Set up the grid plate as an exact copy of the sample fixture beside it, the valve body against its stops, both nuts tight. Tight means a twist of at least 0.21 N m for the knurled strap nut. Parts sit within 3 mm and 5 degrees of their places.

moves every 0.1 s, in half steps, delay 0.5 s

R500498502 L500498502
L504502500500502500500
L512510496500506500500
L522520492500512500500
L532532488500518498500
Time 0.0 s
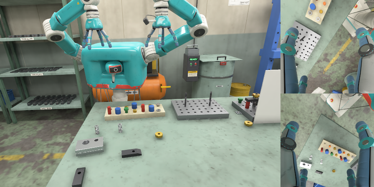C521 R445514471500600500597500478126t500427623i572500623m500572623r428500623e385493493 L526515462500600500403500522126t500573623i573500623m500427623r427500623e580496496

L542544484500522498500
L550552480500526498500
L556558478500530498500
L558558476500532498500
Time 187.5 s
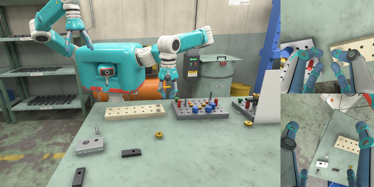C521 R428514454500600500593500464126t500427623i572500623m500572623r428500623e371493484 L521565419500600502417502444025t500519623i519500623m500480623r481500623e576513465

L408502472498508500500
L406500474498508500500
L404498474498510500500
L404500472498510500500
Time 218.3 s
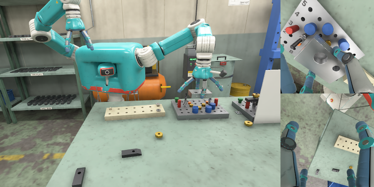C521 R428514454500600500593500464126t500427623i572500623m500572623r428500623e371493484 L567570431500600503501503400051t500523630i595500609m500459630r403500607e581501499

L502502502
L502512502502500498500
L500518502e504508490
L500520502502500498500e504510492
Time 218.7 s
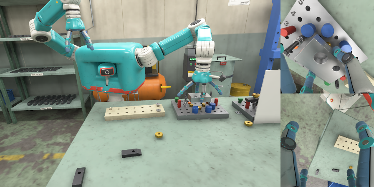C521 R428514454500600500593500464126t500427623i572500623m500572623r428500623e371493484 L567572431500600503501503400051t500523630i595500609m500459630r403500607e581501499

L500514502
L498508502
L498504502
L500506502
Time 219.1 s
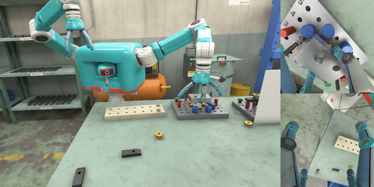C521 R428514454500600500593500464126t500427623i572500623m500572623r428500623e371493484 L568575431501600504501504400051t500523630i595500609m500459630r403500607e582501498

hold
hold
hold
L500494500
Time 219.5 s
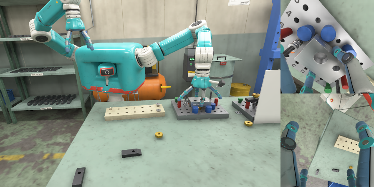C521 R428514454500600500593500464126t500427623i572500623m500572623r428500623e371493484 L567579431502600504501504400051t500523630i595500609m500459630r403500607e582502497

L502496498
L502496498498500500500
L502496500
L504496500
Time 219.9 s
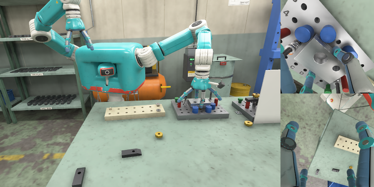C521 R428514454500600500593500464126t500427623i572500623m500572623r428500623e371493484 L567580431502600504501504400051t500523630i595500609m500459630r403500607e582502496

hold
hold
L502496500
hold
hold
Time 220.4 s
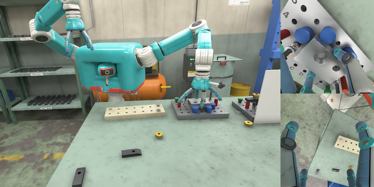C521 R428514454500600500593500464126t500427623i572500623m500572623r428500623e371493484 L568580431502600503501503400051t500523630i595500609m500459630r403500607e582502496

Lt500511498m500486499
Lt500510498m500493498
L502496500t500510498m500493498
L500498500t500509496m500493497
Lt500503496m500493497
Lt500499497m500493497
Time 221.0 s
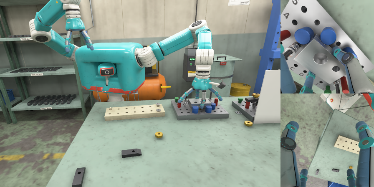C521 R428514454500600500593500464126t500427623i572500623m500572623r428500623e371493484 L568580431502600503501503400058t500526629i595500609m500455631r403500607e582502496

Lt500497498m500493496
Lt500497499m500496497
Lm500499498
Lm500503499
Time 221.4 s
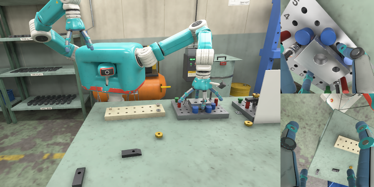C521 R428514454500600500593500464126t500427623i572500623m500572623r428500623e371493484 L568580431502600503501503400074t500536625i595500609m500448628r403500607e582502496

Lm500504499
hold
hold
L500484500
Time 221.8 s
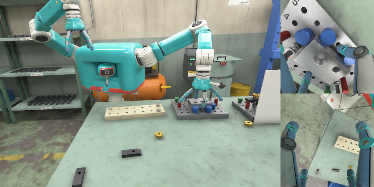C521 R428514454500600500593500464126t500427623i572500623m500572623r428500623e371493484 L568580431502600503501503400073t500532623i595500609m500445624r403500607e582502496

L500470500
L500454502
L500442502
L494434496
L482436486500498500500
L458458466
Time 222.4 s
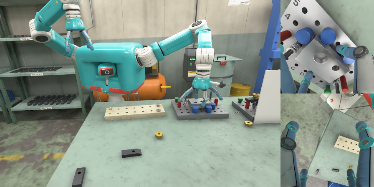C521 R428514454500600500593500464126t500427623i572500623m500572623r428500623e371493484 L568578430502600503501503400071t500532623i595500609m500447623r403500607e582502497

L438484448500496500500
L428498438
L426502436500496500500
L424504438498496502500
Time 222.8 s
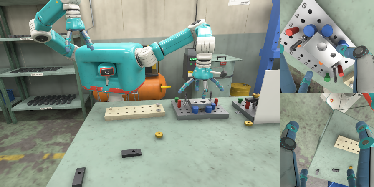C521 R428514454500600500593500464126t500427623i572500623m500572623r428500623e371493484 L565564428502600503502503400071t500532623i595500609m500447623r403500607e581501498

L424504440498496502500
L424502440498496500500
L422500440498496500500
L424498440498496502500e458526422
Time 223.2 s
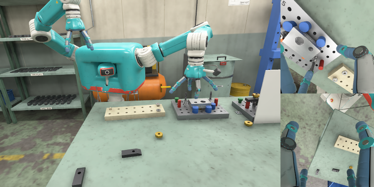C521 R428514454500600500593500464126t500427623i572500623m500572623r428500623e371493484 L552564416502600503504503400071t500532623i595500609m500447623r403500607e580506481

L426498440498496502500
L426500442498496500500
L426502442498496500500
L426502440498496500500
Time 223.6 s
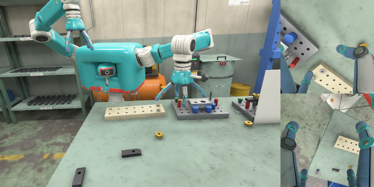C521 R428514454500600500593500464126t500427623i572500623m500572623r428500623e371493484 L535565403501600503507502400071t500532623i595500609m500447623r403500607e575514462

L426500440
L426502440498496500500
L430504442
L440512448498496502500
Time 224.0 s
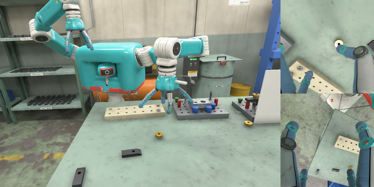C521 R428514454500600500593500464126t500427623i572500623m500572623r428500623e371493484 L517566388500600502510502401071t500532623i595500609m500447623r403500607e563520446

L452522458
L464532468
L470538474
L474544478498500500500
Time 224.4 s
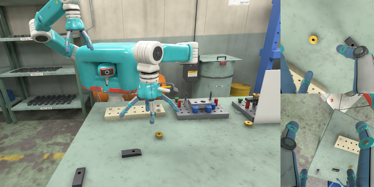C521 R428514454500600500593500464126t500427623i572500623m500572623r428500623e371493484 L503567376500600501513501401071t500532623i595500609m500447623r403500607e545523433

L478546482
L484536488
L488524492
hold
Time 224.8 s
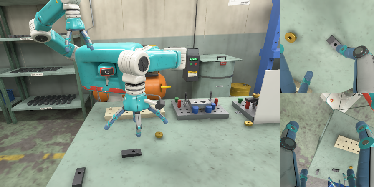C521 R428514454500600500593500464126t500427623i572500623m500572623r428500623e371493484 L494574368500600501514501401071t500532623i595500609m500447623r403500607e534527428

L498500502
hold
hold
hold
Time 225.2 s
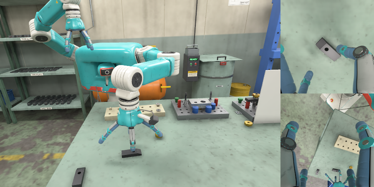C521 R428514454500600500593500464126t500427623i572500623m500572623r428500623e371493484 L490582364500600501514501401071t500532623i595500609m500447623r403500607e528531426

Lt500506502i503500498m500497501
Lt500518504i501500499m500490501r499500500
Lt500531502i501500500m500484500r500500501
Lt500533498i499500501m500484499
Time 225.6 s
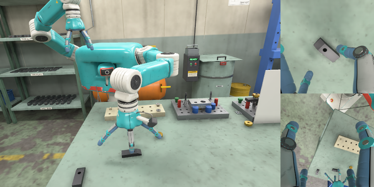C521 R428514454500600500593500464126t500427623i572500623m500572623r428500623e371493484 L490583364500600500514500401071t500532623i595500609m500447623r403500607e528532426

Lt500523496r502500502
Lt500512497i499500501
hold
hold
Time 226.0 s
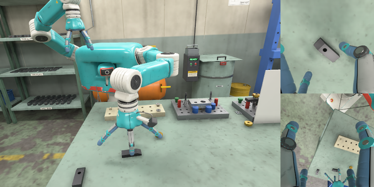C521 R428514454500600500593500464126t500427623i572500623m500572623r428500623e371493484 L490583364500600500514500401097t500549627i597500607m500438624r402500606e528532426

L500504500t500496500m500504500
L500510500t500488500m500512500
L500516502t500488500m500512500
L502516504t500490499m500511499
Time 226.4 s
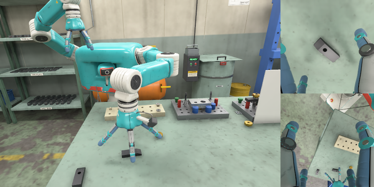C521 R428514454500600500593500464126t500427623i572500623m500572623r428500623e371493484 L490583364500600500514500401126t500572623i597500608m500427623r404500609e528532426

L500514504t500493500m500511500
L500510502t500495500m500512500
L500512502t500495500m500512500
L500512502t500495500m500512500
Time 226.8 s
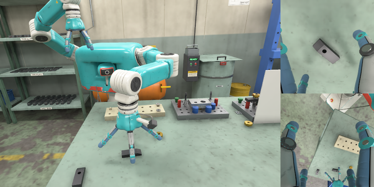C521 R428514454500600500593500464126t500427623i572500623m500572623r428500623e371493484 L490585364500600500514501401111t500562624i596500608m500438624r404500609e528533426

L502510502t500493500m500512500
L502508500t500492500m500512500
L502504500t500492500m500512500
L500500502t500492500m500512500
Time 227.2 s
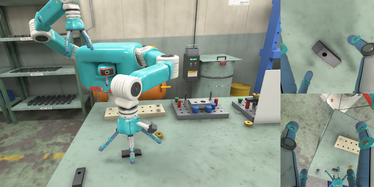C521 R428514454500600500593500464126t500427623i572500623m500572623r428500623e371493484 L490589364500600500514500401090t500555624i596500608m500451623r404500609e528534426

Lt500491500m500505500
Lt500488500m500505500
Lt500488500m500504500
Lt500498499m500503499
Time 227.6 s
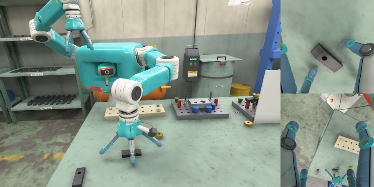C521 R428514454500600500593500464126t500427623i572500623m500572623r428500623e371493484 L490591364500600500514501401068t500546623i596500608m500464623r404500609e528536426

Lt500491497i497500502m500516495r501500501
Lt500495500i499500500m500504500r500500499
Lt500496501i501500500m500503501
Lt500498501m500500502
